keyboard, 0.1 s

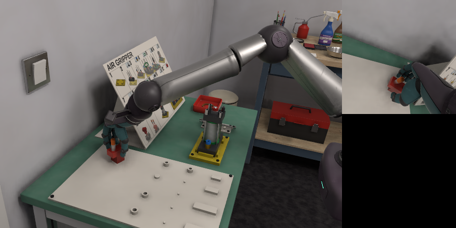R -130 546 817, -1 100 -1, -74 0 68, 45, tips 15 17 124, 21 77 126, 4 78 125, -12 78 122, -27 80 109. Base. Camera 588, 3 46 89, 100 -6 0

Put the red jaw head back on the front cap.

> x5 thumb 0 5 0 index 0 -5 0 middle 0 -5 0 ring 0 -5 0 little 0 -6 -1
